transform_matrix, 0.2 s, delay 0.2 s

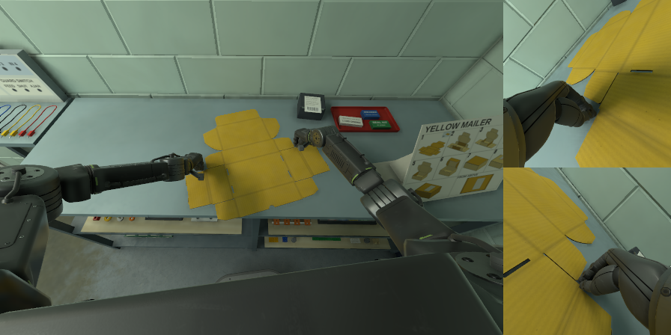R 642 -275 812, 9 2 -100, 97 22 9, 0, tips 11 37 104, 18 44 106, 3 43 106, -10 42 103, -24 44 92. L 567 148 811, 8 -2 -100, -95 29 -9, 0, tips 12 -42 102, 18 -40 105, 6 -42 105, -11 -42 103, -24 -44 92. Base. Head -7 56. Camera 125 -9 1458, 55 -7 -83, -12 -99 0
right matrix: -0.219 0.971 0.092 0.642 0.976 0.218 0.023 -0.275 0.002 0.094 -0.996 0.812; gripper: 0.000; thumb: 0.011 0.037 0.104; index: 0.018 0.044 0.106; middle: 0.003 0.043 0.106; ring: -0.010 0.042 0.103; little: -0.024 0.044 0.092
left matrix: -0.287 -0.954 0.085 0.567 -0.958 0.286 -0.021 0.148 -0.004 -0.087 -0.996 0.811; gripper: 0.000; thumb: 0.012 -0.042 0.102; index: 0.018 -0.040 0.105; middle: 0.006 -0.042 0.105; ring: -0.011 -0.042 0.103; little: -0.024 -0.044 0.092
base: 0.000 0.000 0.000
head: -0.120 0.984

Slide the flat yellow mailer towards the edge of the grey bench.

right matrix: -0.187 0.979 0.083 0.570 0.982 0.186 0.024 -0.263 0.008 0.086 -0.996 0.810; thumb: 0.017 0.068 0.084; index: 0.015 0.023 0.095; middle: 0.004 0.031 0.100; ring: -0.010 0.039 0.102; little: -0.024 0.041 0.092
left matrix: -0.317 -0.945 0.084 0.547 -0.948 0.316 -0.023 0.165 -0.004 -0.087 -0.996 0.811; thumb: 0.018 -0.071 0.082; index: 0.015 -0.022 0.094; middle: 0.004 -0.031 0.099; ring: -0.011 -0.041 0.103
